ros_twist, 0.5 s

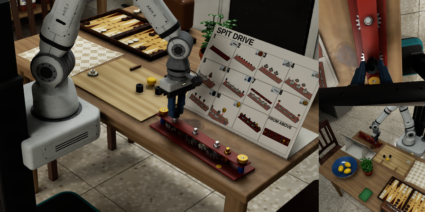R 280 -325 75, -1 0 -100, -100 7 1, 25. Base. Camera -783 -1266 920, 63 60 -50, 70 -71 3

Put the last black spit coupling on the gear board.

twist: {linear: {x: 0.000, y: 0.000, z: 0.077}, angular: {x: 0.00, y: 0.00, z: 0.00}}
gripper: {position: 0.015}
cmd_vel: {linear: {x: 0.000, y: 0.000}, angular: {z: 0.000}}
